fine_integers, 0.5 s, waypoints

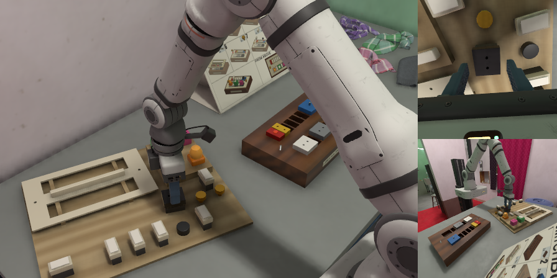R 569 51 68, 0 0 -100, -89 45 0, 59. Base. Camera -36 465 788, 59 -51 -62, -66 -75 -1
56899,5150,6750,16421,-26779,44,5934,0,0,0

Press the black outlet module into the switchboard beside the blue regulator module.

56986,4938,4503,16352,-26798,-27,5935,-17,-1,1
